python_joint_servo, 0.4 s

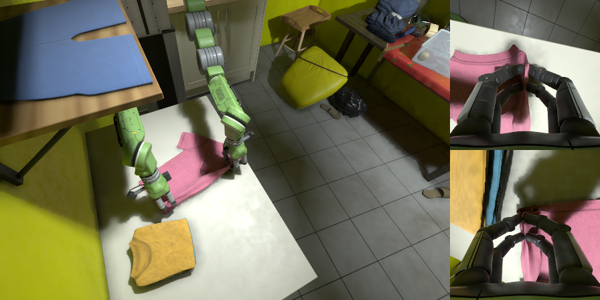R joints -1 42 17 35 156 91 -37, 746 -170 38, 31 6 -95, -93 -18 -32, 1, tips 18 -11 145, 18 6 143, -18 7 143, -18 -8 144. L joints -7 45 16 34 143 110 -18, 687 131 31, 7 2 -100, 98 19 7, 0, tips 18 9 144, 18 -8 143, -18 -9 144, -18 8 143. Torso joints 662. Base. Camera 1058 -99 792, -49 24 -84, 41 91 2
right.servo_j([-0.021, 0.741, 0.304, 0.607, 2.726, 1.587, -0.646])
right.gripper.move(0.001)
right.move_thumb(0.018, -0.011, 0.145)
right.move_index(0.018, 0.006, 0.143)
right.move_middle(-0.018, 0.007, 0.143)
right.move_ring(-0.018, -0.008, 0.144)
left.servo_j([-0.121, 0.778, 0.281, 0.590, 2.495, 1.920, -0.309])
left.gripper.move(0.000)
left.move_thumb(0.018, 0.009, 0.144)
left.move_index(0.018, -0.008, 0.143)
left.move_middle(-0.018, -0.009, 0.144)
left.move_ring(-0.018, 0.008, 0.143)
torso.move(0.662)
base.move(0.000, 0.000, 0.000)

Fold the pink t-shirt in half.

right.servo_j([-0.025, 0.796, 0.248, 0.558, 2.745, 1.534, -0.628])
right.gripper.move(0.000)
right.move_thumb(0.018, 0.016, 0.129)
right.move_index(0.018, -0.026, 0.121)
right.move_middle(-0.018, -0.026, 0.121)
right.move_ring(-0.018, 0.027, 0.120)
left.servo_j([-0.114, 0.851, 0.212, 0.531, 2.529, 1.871, -0.285])
left.move_thumb(0.018, -0.016, 0.130)
left.move_index(0.018, 0.026, 0.121)
left.move_middle(-0.018, 0.025, 0.121)
left.move_ring(-0.018, -0.026, 0.121)
